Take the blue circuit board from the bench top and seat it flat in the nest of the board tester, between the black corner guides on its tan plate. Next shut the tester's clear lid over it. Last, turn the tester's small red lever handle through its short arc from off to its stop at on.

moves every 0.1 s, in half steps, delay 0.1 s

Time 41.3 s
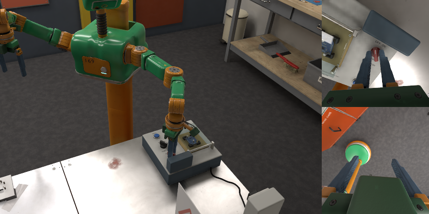C538 R356680528500600500405500531080e350644573 L516728466499600501453500412018e515672517

L498498504500500500497
hold
L498498504500500500497
hold
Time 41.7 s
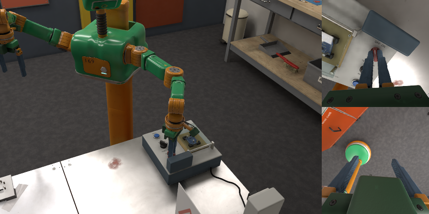C538 R356680528500600500405500531080e350644573 L516728466499600500453500412009e516672517

hold
L498498504500500500504
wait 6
L498498506
hold
hold
hold
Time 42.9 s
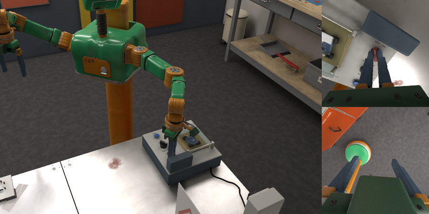C538 R356680528500600500405500531080e350644573 L516728466499600500453500412009e516672518

L498496506500504500500
L498496506500510500500
L498496506500520500500
L498498506500528500500
L498496504500534500500
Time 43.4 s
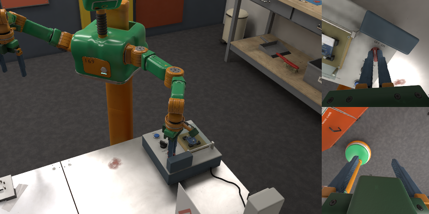C538 R356680528500600500405500531080e350644573 L516728466499600500446500416009e516672518

L498496504500540500500
L498496506500544500500
L498496506500546500500
L498496506500548500500
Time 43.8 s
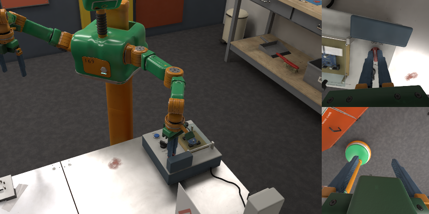C538 R356680528500600500405500531080e350644573 L516728466500600501424500435009e516672517

L498496506500546500500
L498496506500544500500
L498496506500542500500
L500496506500536500500
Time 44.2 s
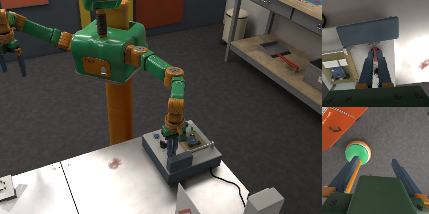C538 R356680528500600500405500531080e350644573 L515728466500600501406500465009e516672517

L500496506500530500500
L500496506500522500500
L500496504500514500500
hold
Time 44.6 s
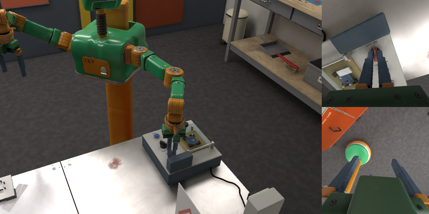C538 R356680528500600500405500531080e350644573 L515728466500600501401500488009e516672518

hold
hold
L500496506500504500500
L500496506500512500500
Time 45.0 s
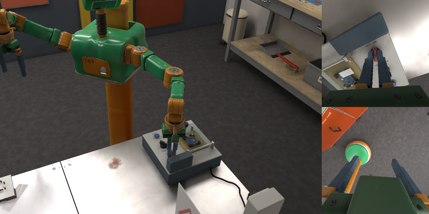C538 R356680528500600500405500531080e350644573 L515728466500600501400500490009e516672517

L500496506500518500500
L500496506500524500500
L500496506500526500500
L500496506500526500500
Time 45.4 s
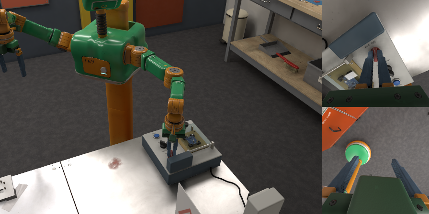C538 R356680528500600500405500531080e350644573 L515728466500600501400500504009e516672517

L500496506500520500500
L501496507500514500500
hold
hold
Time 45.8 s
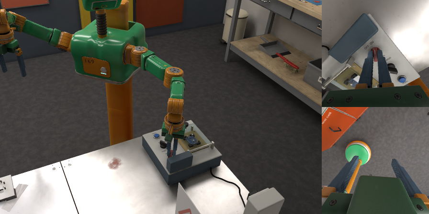C538 R356680528500600500405500531080e350644573 L515728466500600501402500518009e516672517

hold
L501496507499504502517
hold
hold
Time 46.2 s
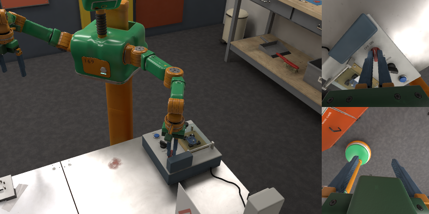C538 R356680528500600500405500531080e350644573 L515728466500600501402500519020e516672518

hold
L496498500
L496494500
L498486504
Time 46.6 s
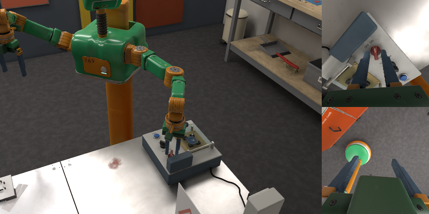C538 R356680528500600500405500531080e350644573 L515727467499600501402499521026e516672518

L500476504
L498466504
L496462505
L496460505501500498503
